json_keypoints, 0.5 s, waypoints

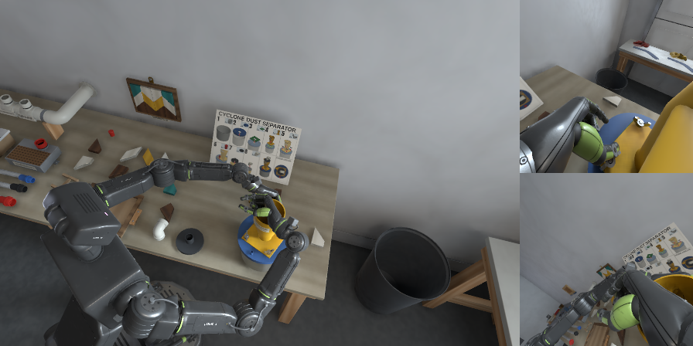R 471 -142 390, -61 79 -5, 79 61 5, 5, tips 15 32 125, 15 61 126, 6 43 74, -10 40 67, -22 39 60. L 616 -168 184, -30 -64 -71, -95 27 17, 24, tips 16 -20 124, 15 -74 126, 7 -43 74, -10 -40 66, -22 -39 60. Base. Camera 71 -547 1314, 46 40 -80, 73 -68 7
{"right": {"points": [544.7, -236.5, 396.8, 461.7, -149.3, 389.6, 481.3, -134.1, 390.9], "thumb": [14.8, 32.4, 124.5], "index": [15.3, 61.1, 125.8], "middle": [6.3, 43.4, 74.4], "ring": [-9.9, 40.0, 66.9], "little": [-22.1, 38.7, 59.7]}, "left": {"points": [652.7, -91.3, 268.5, 595.4, -162.1, 187.4, 637.1, -173.8, 180.0], "thumb": [16.4, -19.8, 124.3], "index": [15.2, -74.2, 125.6], "middle": [6.6, -43.4, 74.4], "ring": [-10.1, -40.4, 65.8], "little": [-21.6, -38.8, 59.7]}, "base": [0.0, 0.0, 0.000]}

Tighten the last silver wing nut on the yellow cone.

{"right": {"points": [547.0, -235.8, 372.7, 463.9, -148.4, 372.9, 484.1, -132.9, 372.9], "thumb": [14.6, 31.8, 123.9], "index": [15.0, 60.9, 125.8], "middle": [6.2, 43.2, 74.8], "ring": [-9.7, 40.0, 64.9], "little": [-23.8, 38.4, 61.1]}, "left": {"points": [636.6, -97.5, 268.3, 578.9, -168.2, 187.2, 621.9, -180.0, 179.5], "thumb": [17.3, -17.8, 124.8], "index": [15.2, -73.5, 125.5], "ring": [-9.3, -40.4, 66.1], "little": [-21.1, -38.5, 60.2]}, "base": [-0.1, -0.1, -0.001]}
